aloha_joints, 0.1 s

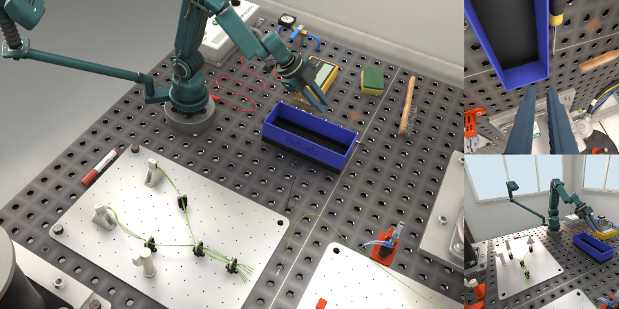R joints -44 5 125 -131 -20 151, 201 313 171, 24 59 -77, -56 73 39, 13. Camera 978 -169 1020, -61 19 -77, 26 97 4
[-0.765, 0.079, 2.176, -2.282, -0.349, 2.633, 0.16]

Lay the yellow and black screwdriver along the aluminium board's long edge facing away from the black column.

[-0.937, 0.209, 2.053, -2.526, -0.362, 2.877, 0.16]
